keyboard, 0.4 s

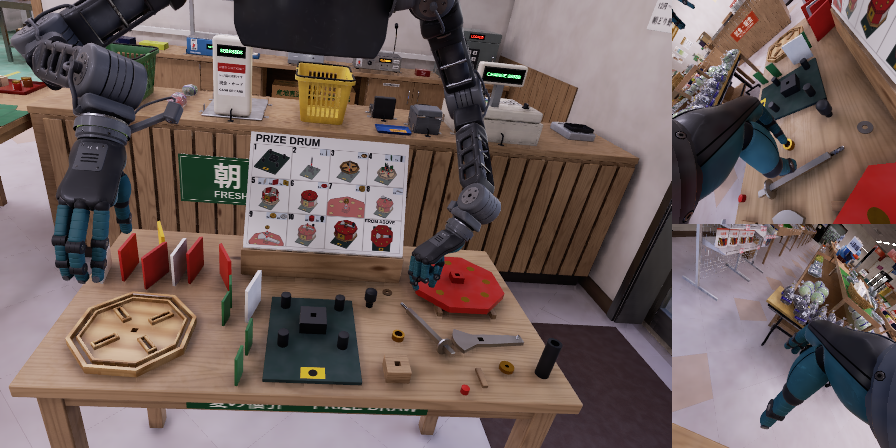R -264 342 517, 0 100 0, 5 0 -100, 96, tips 15 -12 123, 21 106 124, 4 106 125, -13 107 122. L 269 603 874, 4 100 -9, 92 0 40, 16, tips 15 -25 125, 15 -67 126, 6 -44 74, -10 -40 66. Base. Camera 1516, 5 47 88, 99 -10 0

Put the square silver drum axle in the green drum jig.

L> a2 f49 w4 k3 l1
